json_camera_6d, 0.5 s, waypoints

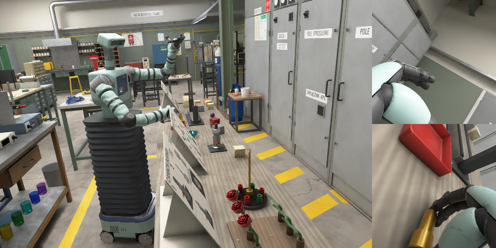R -30 60 1843, 27 94 21, 40 -31 86, 47, tips 12 7 104, 21 70 105, 5 62 104. L -71 -564 1753, -33 23 -91, -87 29 39, 81, tips 13 10 103, 20 -89 104, 5 -89 105. Base. Camera 629, -8 -95 -30
{"right": {"position": [-0.030, 0.060, 1.843], "rotation": [-0.876, 0.146, 0.460, 0.401, -0.310, 0.862], "gripper": 0.047, "thumb": [0.012, 0.007, 0.104], "index": [0.021, 0.070, 0.105], "middle": [0.005, 0.062, 0.104]}, "left": {"position": [-0.071, -0.564, 1.753], "rotation": [-0.352, -0.930, -0.102, -0.874, 0.288, 0.391], "gripper": 0.081, "thumb": [0.013, 0.010, 0.103], "index": [0.020, -0.089, 0.104], "middle": [0.005, -0.089, 0.105]}, "base": [0.000, 0.000, 0.000]}

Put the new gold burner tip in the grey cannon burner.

{"right": {"position": [-0.052, 0.055, 1.866], "rotation": [-0.946, 0.226, 0.234, 0.157, -0.313, 0.937], "gripper": 0.032, "thumb": [0.013, 0.018, 0.103], "index": [0.019, 0.059, 0.104], "middle": [0.006, 0.062, 0.104]}, "left": {"position": [-0.071, -0.564, 1.753], "rotation": [-0.352, -0.930, -0.102, -0.874, 0.288, 0.391], "gripper": 0.081, "thumb": [0.013, 0.010, 0.103], "index": [0.020, -0.089, 0.104], "middle": [0.005, -0.089, 0.105]}, "base": [0.000, 0.000, 0.000]}
